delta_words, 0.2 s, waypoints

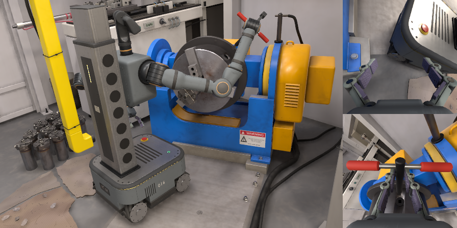R 389 404 1729, 17 30 94, 66 67 -34, 21. L -312 1011 1850, 43 65 -63, -49 -42 -76, 106. Camera 1267, -4 45 89, 100 8 0

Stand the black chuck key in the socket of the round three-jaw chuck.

R left 15 down 18 near 5 tipaway 1 close 21 L right 0 tipaway 0
